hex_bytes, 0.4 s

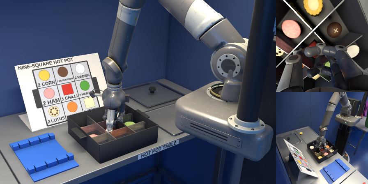R -90 673 1248, -3 100 7, 16 -7 99, 58, tips 0 -68 183, 30 -26 121, 0 13 189, -30 -25 120. Base. Camera 725, 1 38 92, 100 -3 0

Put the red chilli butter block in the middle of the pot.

8038017F27E77FE803977800800800800800800800800800800800800800800800
